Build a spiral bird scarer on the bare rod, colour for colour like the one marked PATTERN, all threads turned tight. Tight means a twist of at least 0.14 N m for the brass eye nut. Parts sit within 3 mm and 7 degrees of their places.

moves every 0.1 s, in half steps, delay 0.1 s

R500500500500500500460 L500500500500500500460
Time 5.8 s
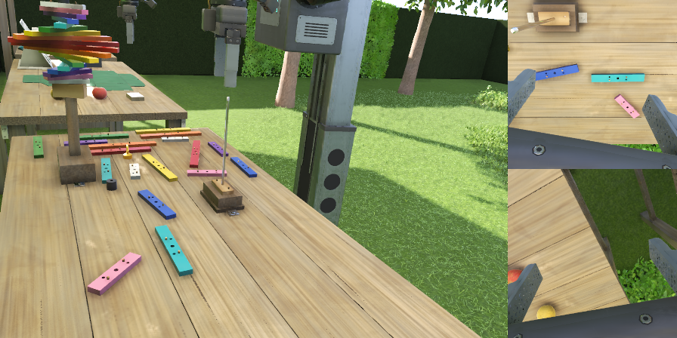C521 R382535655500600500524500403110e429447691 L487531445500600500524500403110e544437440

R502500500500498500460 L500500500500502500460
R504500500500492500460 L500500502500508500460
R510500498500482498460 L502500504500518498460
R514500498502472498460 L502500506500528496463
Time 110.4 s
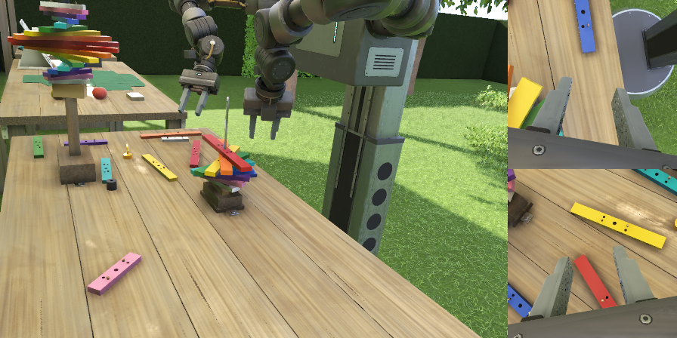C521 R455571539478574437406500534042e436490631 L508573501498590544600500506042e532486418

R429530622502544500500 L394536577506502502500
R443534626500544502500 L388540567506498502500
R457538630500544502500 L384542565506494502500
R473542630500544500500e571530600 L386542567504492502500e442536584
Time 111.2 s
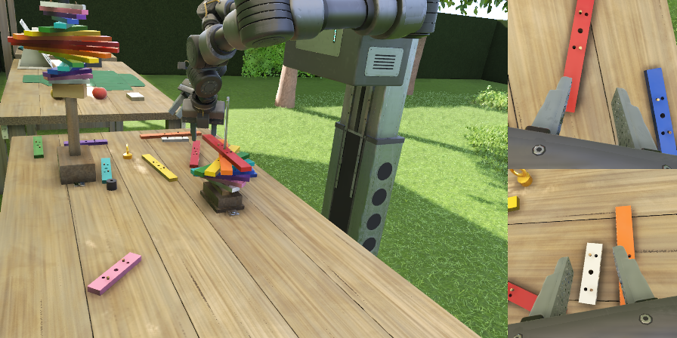C521 R438588590445575462444501583042e462506677 L466590535496587550600500508042e501504457

R514528538500518502500 L482520550
R508518522500512500500 L494512532
R504508510 L500506514500498500500
hold
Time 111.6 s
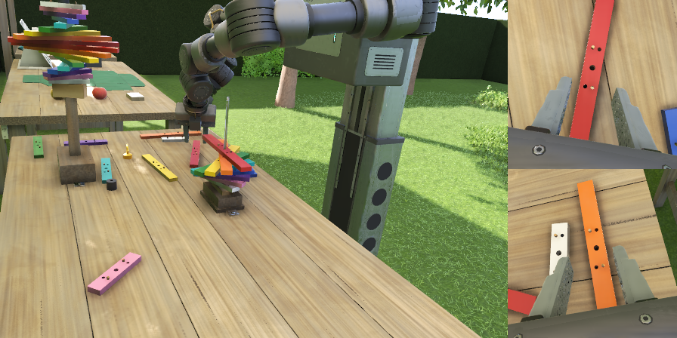C521 R440593598441574468453500588042e465510679 L462594545496587550600500508042e498507464

hold
hold
hold
hold
R500500498
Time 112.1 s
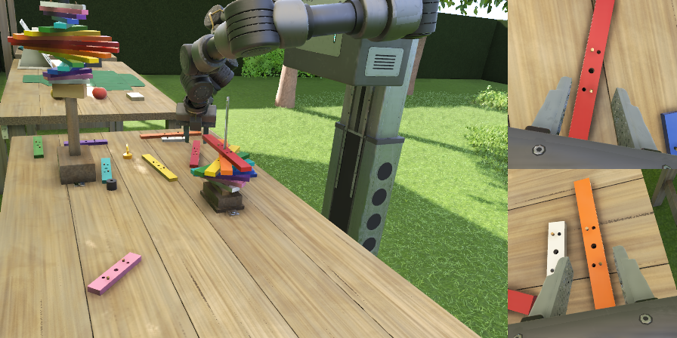C521 R440593598441574468453501588042e465510679 L462594545496587550600500509042e498507464

hold
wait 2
R502498498 L500518498
L498536496
R500500498 L500544496
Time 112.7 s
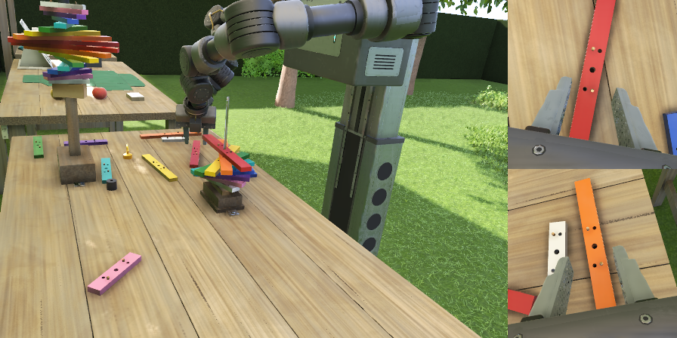C521 R441593597441574468453501588042e465511679 L462597545496587550600500509042e499509465

L500540498
L500532500
L502526500
L502514500
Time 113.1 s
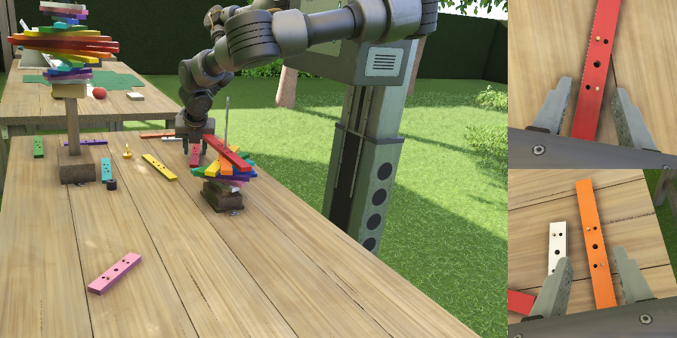C521 R440593597441574468453501588042e465511678 L462604544496587550600500509042e499514466

L500508498
hold
hold
hold
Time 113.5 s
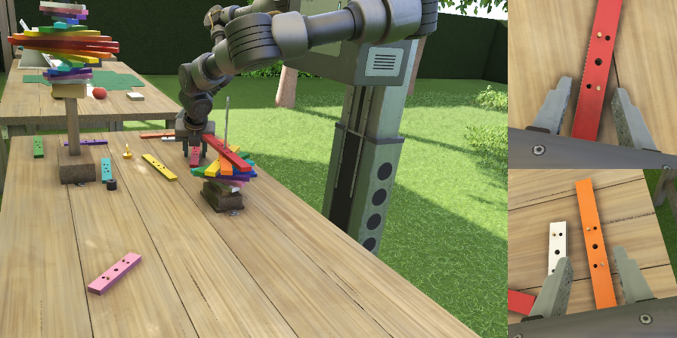C521 R440593597441574468453501588042e465511678 L462605544496587550600500509042e499514467

L500500500500498500460
L500500500500498500460
L500500500500500500460
L500500500500500500461
hold
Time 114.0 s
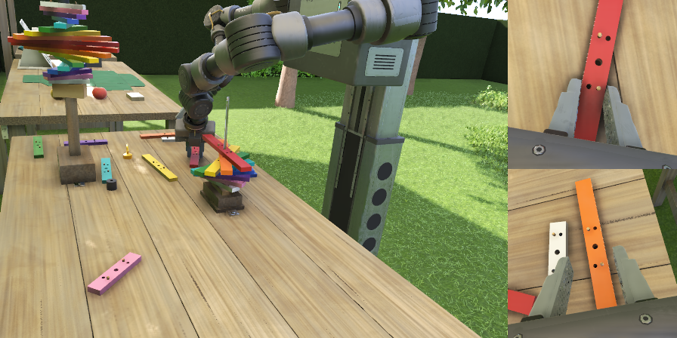C521 R441593597441574468453501588042e465511678 L462605544495587550600500510023e499514467

hold
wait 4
L502488500
L502476500
L500452498500496500500
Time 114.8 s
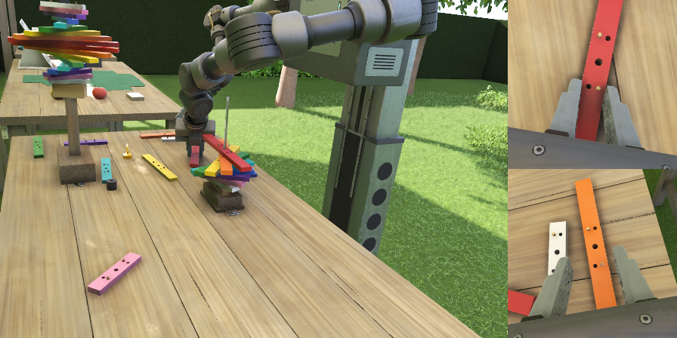C521 R440593597441574468453501588042e465511678 L462603544495587550599500510023e499513466

L502430494500492500500
L508404482500486500500
L516390466500480500500
L524382450502476500500
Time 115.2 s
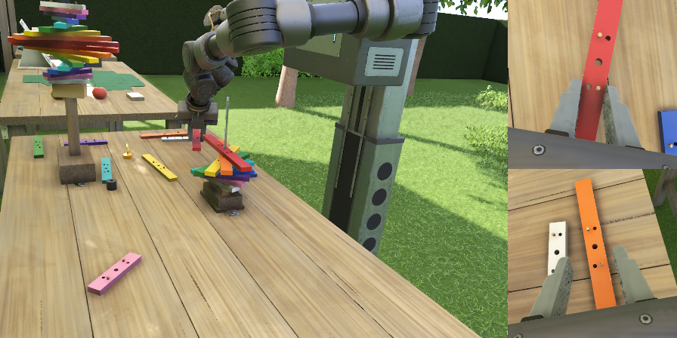C521 R440593597441574468453501588042e465511678 L463589542491587549598500517023e499506461

L530386436502476500500
L536392422500476500500
L540400414500476498500
L544404408500474498500e568422412
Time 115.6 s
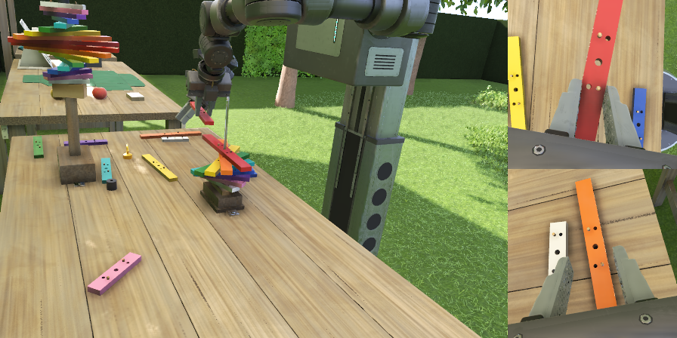C521 R440593597441574468453501588042e465511678 L470564526481587546593501536023e510488440

L547412404500474498500
L551420396500474500500
L553430392500474500500
L555438388500474498500
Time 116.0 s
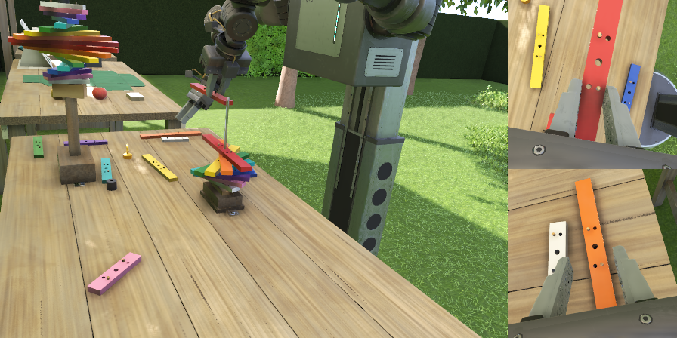C521 R441593597441574468453501588042e465511679 L480547506473586542585501553023e527475423

L557444384500474498500e620460429
L557456384500476498500e628472433
L555470388500478500500e626486445
L549484402500480498500
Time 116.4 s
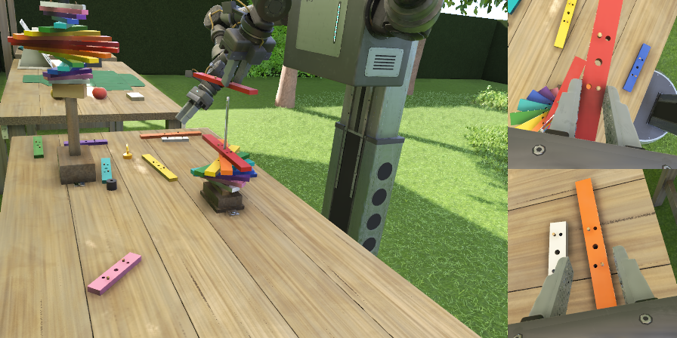C521 R441593597441574468453501588042e465511679 L491538483466586537575501566023e552469409

L540494420500484498500
L526502446500488498500
L514504468
L506504486500498500500
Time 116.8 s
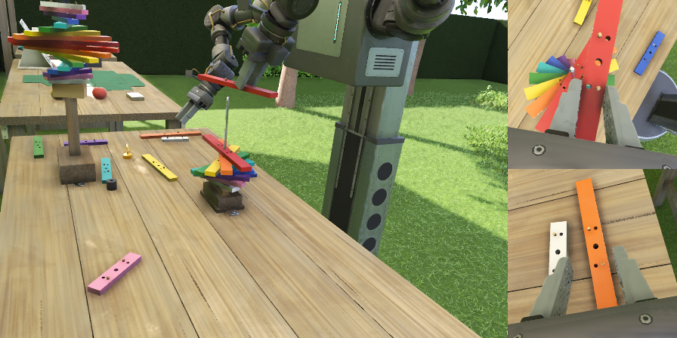C521 R441593597441574468453500588042e465511679 L497537471464587534569500573023e566471404

hold
hold
hold
R500512500 L488504486500498500500
R498524502 L478510474
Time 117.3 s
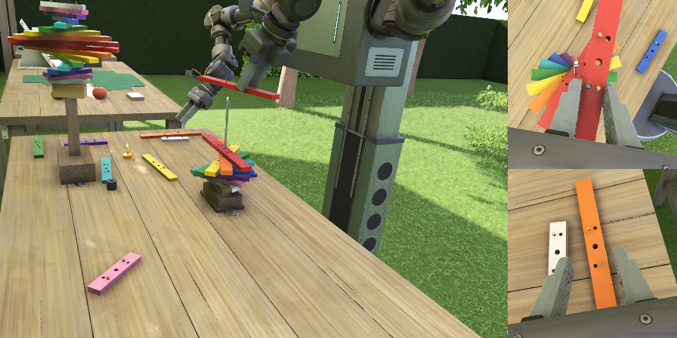C521 R441593597441574468453501588042e465511678 L497538470464587534569500573023e567472404

R498530502 L478514476
R500530500 L488516486
R502528500 L496518496
R502526500e502522494 L500524500
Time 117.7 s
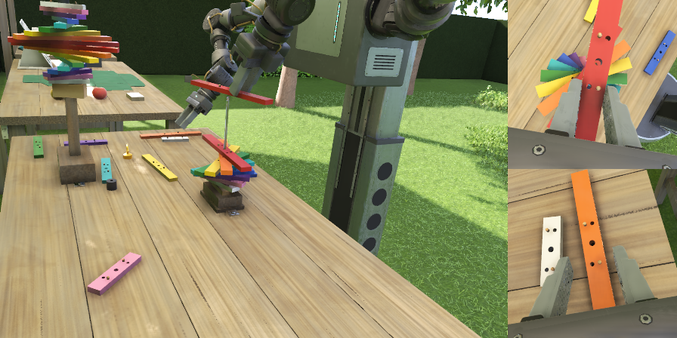C521 R440599597441574468453501588042e464515676 L494541466464587534568500573023e566475403

R500522500e504520496 L502538502
R500518500 L500556500
R500512500 L500572500
R500508500 L500582498
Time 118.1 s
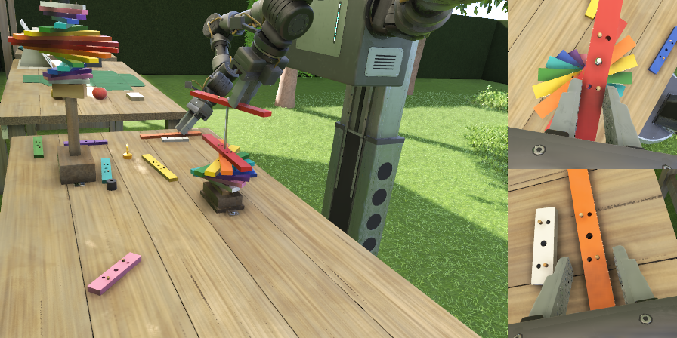C521 R440603597441574468453501588042e465518676 L494548466463587534568500573023e565479403

R500504500 L502588500e492548498
R500502500500500500460 L502586500
R500500500500500500460 L500566500
R500500500500500500460 L500542500
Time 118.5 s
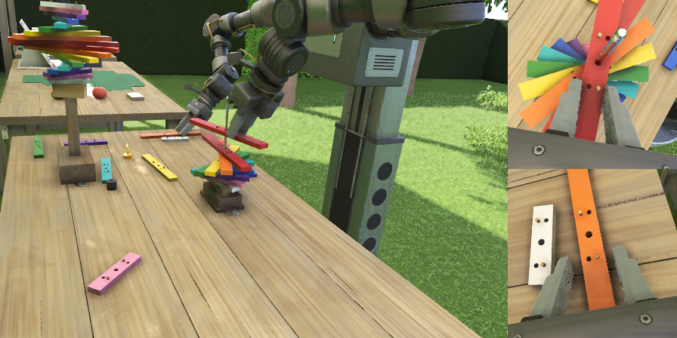C521 R440604597441574468453501588033e465519675 L494567466464587534568500573023e563491403

L502522500
L502512500500500500519
hold
hold
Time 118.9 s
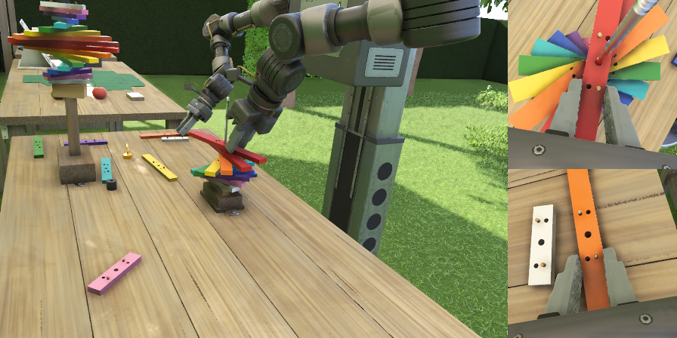C521 R440604597441574468453501588023e464519675 L494571466463587534568500573025e563493403

hold
hold
hold
R500490500 L500490500
R500478500 L502478498
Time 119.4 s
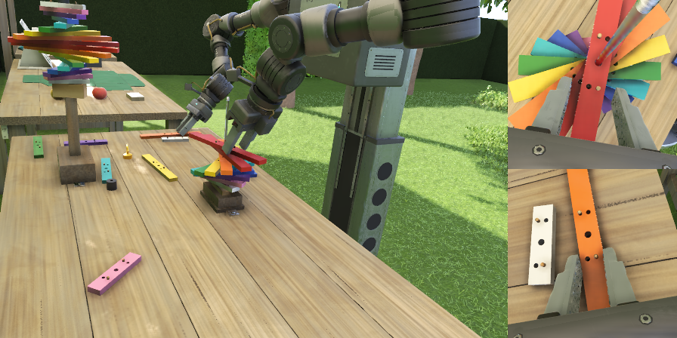C521 R440604597441574468453500588023e465518675 L494571466463587534568500573042e563493403

R500456498500492500500 L510460492498498500500
R498436490500482502500 L522444482498496498500
R494414470500466502500 L540430464496494496500
R488400450500454500500 L560424446496492494500
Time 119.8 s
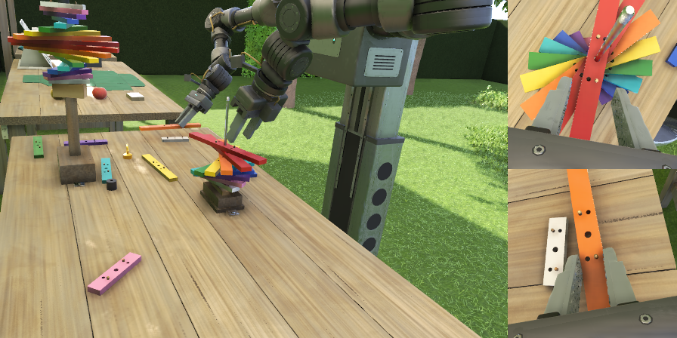C521 R439592595445574461443500582023e467509680 L498560462464587532566500575042e569486402

R488396428500446498500 L574430434496490494500
R492400412502442498500e466444476 L578442430496490494500e606470497
R505408396502440500500e446452454 L572462436496492494500
R519416388502440500500 L560482448496494494500
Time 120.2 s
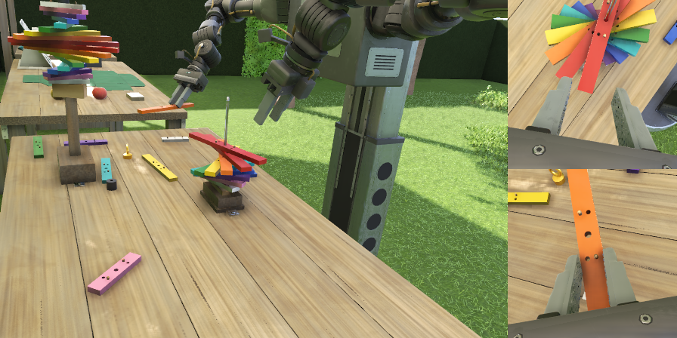C521 R438572578464574443416500554023e461497677 L513548449465590527561500579042e590480400

R539426386500442500500 L540498464
R553430386500444500500 L524506478498498498500
R567436388500444498500e437460406 L512506488
R575438390500442498500e441452398
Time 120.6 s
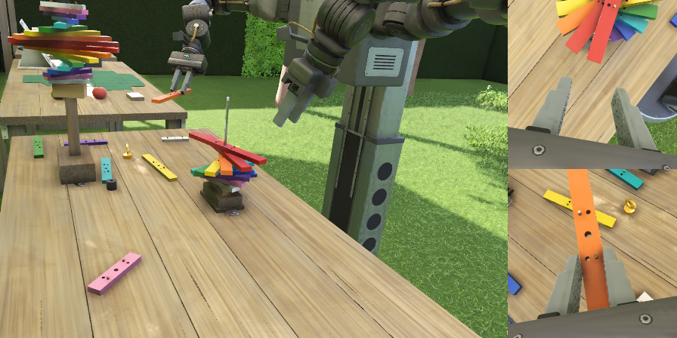C521 R446559558485574435402500522023e452492666 L518548444466590525560500580042e597482401

R577444392500442500500e447454390
R577446390498442500500e455458378
R571450384498440500500
R563454384500440500500
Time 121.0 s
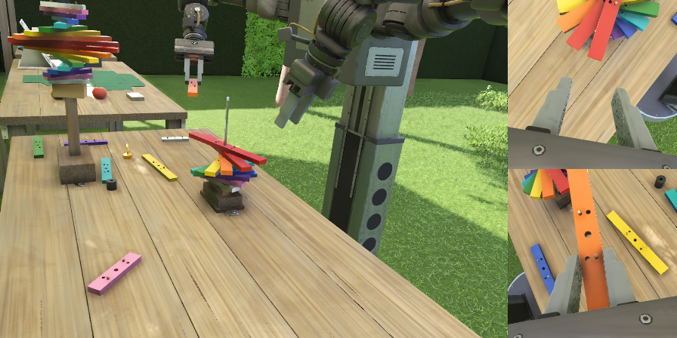C521 R463547533516575435403500476023e438481637 L519549444466591525560500580042e598482401

R555456378500440500500
R551462378500440500500e489470350
R549470376498440498500e503472342
R547474376498440500500
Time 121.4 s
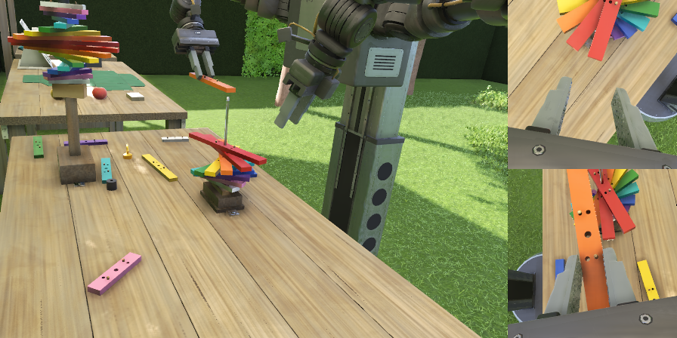C521 R472540511538575446418500442023e435476614 L518549444466591525560500580042e598482401

R545482382498444500500
R543488390500448500500
R534496408500456500500
R526500428498466500500
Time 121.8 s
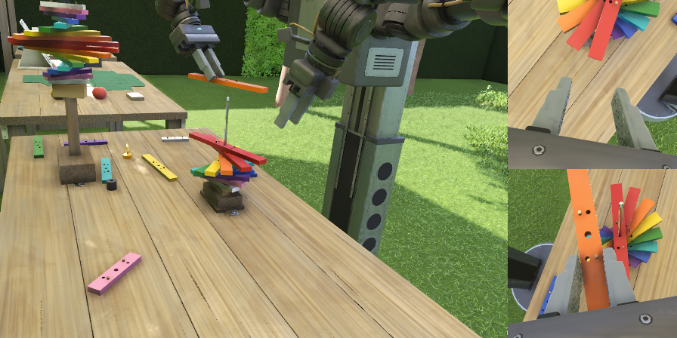C521 R482537486558574467449501414023e444471574 L519549444466591525560500580042e598482401

R516500452498476500500
R510500472498486500500
R502500490500494500500
R500500498500498500500
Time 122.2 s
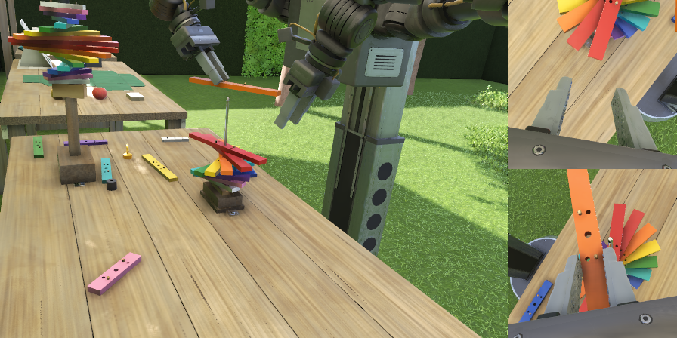C521 R484537479562574473460500408023e450470563 L519549444466591525560500580042e598482401

L500500502
hold
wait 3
R500502502
hold
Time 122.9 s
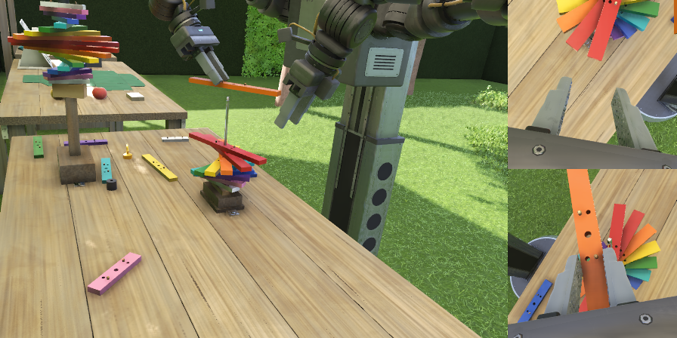C521 R484537479561574473461500408023e450470563 L519549444466591525560500580042e598482401

hold
hold
R492504484
R484510470500498500500
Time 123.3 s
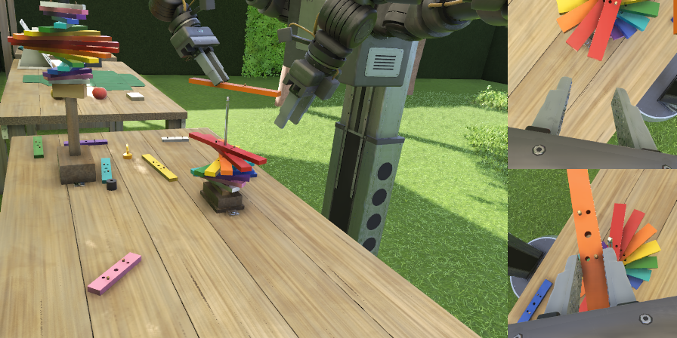C521 R483537478562574473461500408023e450471562 L519549444466591525560500580042e598482401

R486514470
R492516482
R498518494
R500524502
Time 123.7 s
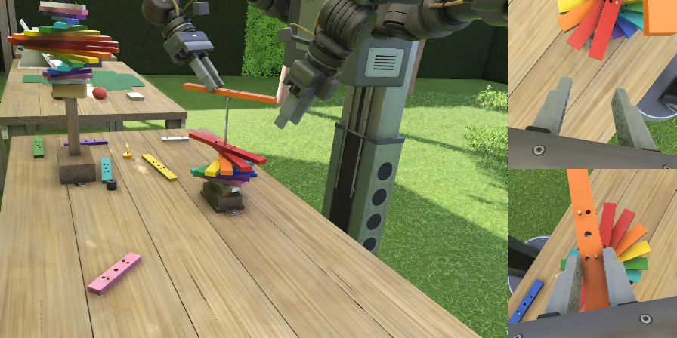C521 R482541474562574474462500408023e453473557 L519549444466591525560500580042e598482401

R500538502
R500554500
R500568500
R498576500
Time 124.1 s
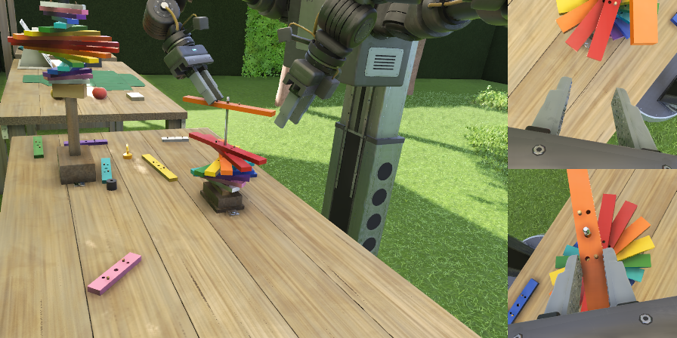C521 R482551474562574474462500408023e452479556 L519549444466591525560500580042e598482401

R500576500
R500572502
R500558502
R500542500
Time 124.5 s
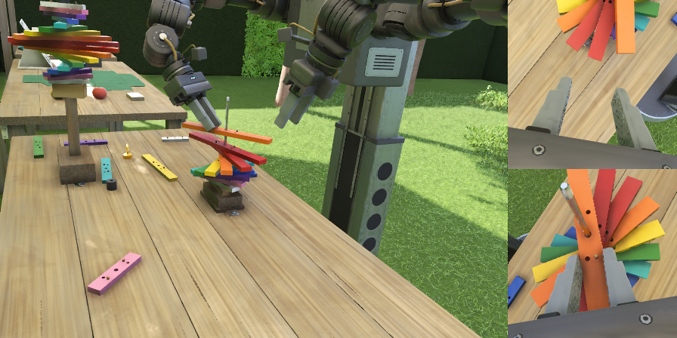C521 R482565474562574474462500408023e453488554 L519549444466591525560500580042e598482401

R500524500
R500512502500500500519
hold
R500500500
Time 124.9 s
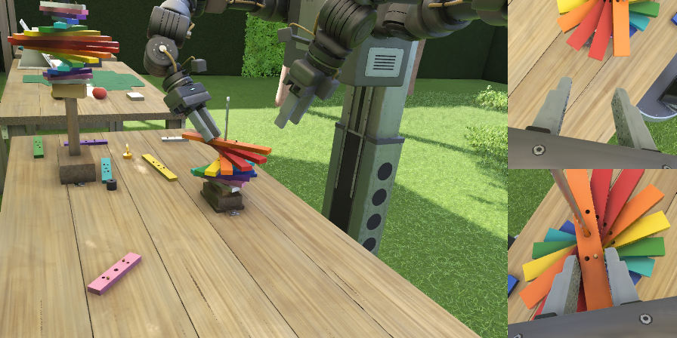C521 R481568474562574474461500408041e453490553 L519549444466591525560500580042e598482401

hold
hold
hold
R500488502 L492494504
R498478506500502500500 L482488510
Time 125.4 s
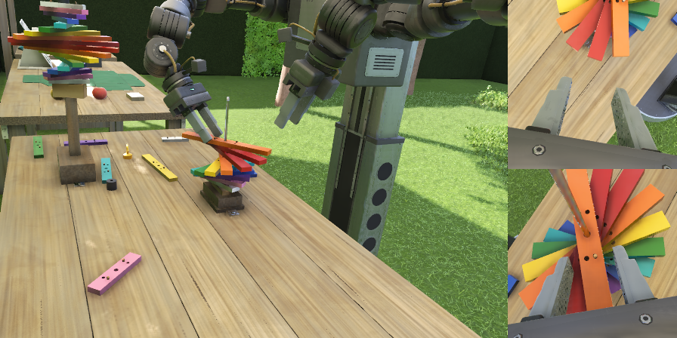C521 R482568474562574474461500408042e453490553 L519549444466591525560500580042e597482401

R488468522500508502500 L468480524498502498500
R476466546502516504500 L456474542498504498500
R466470580504528506500 L442466568498508496500
R461482610504536506500 L434464588498508496500e378446517
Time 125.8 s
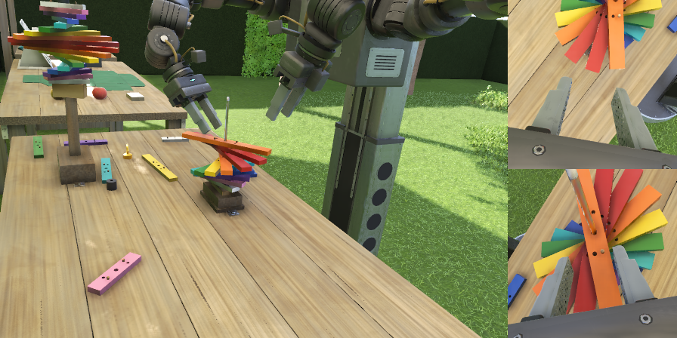C521 R480563478559575471456500410042e449486560 L513545448467591525561500580042e589478401

R463490628504538508500 L431468606496508496500e360442531
R465492636506540508500 L433476620496508498500e352446545
R469496634508540506500 L445488626498508498500e354458557
R471502634508540506500 L455498628498508498500e356464571
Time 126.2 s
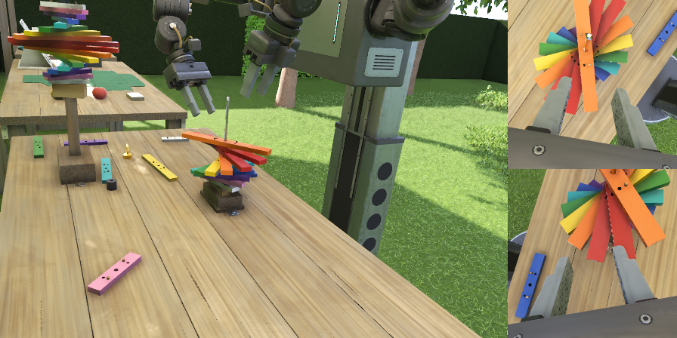C521 R471560505544580458431499427042e436482597 L498539471471593525566500575042e554465410

R473508634508540506500 L467510630498508498500e362474581
R473510636510540506500 L477524632498508498500e363486595
R471514636510540504500 L479548622498508496500
R471516636510540504500 L473568608496510496500
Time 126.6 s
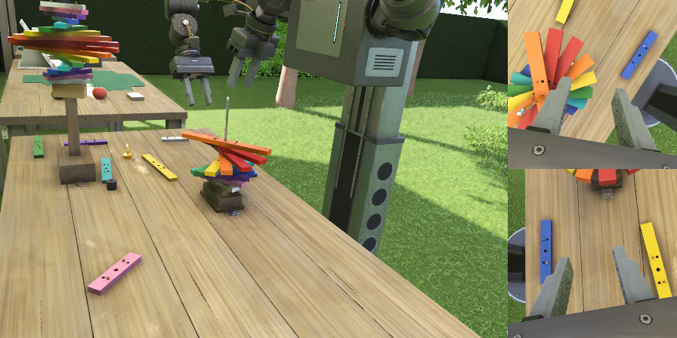C521 R465562532527584453414500449042e436481625 L492542497474594524570500572042e527463427

R473522634510540504500 L448584574496510496500
R473526632512540504500e539508626 L422590542496510498500
R473534630512540502500e547512620 L402594513498510498500
R475538620510536502500e551516608 L396590499498510498500
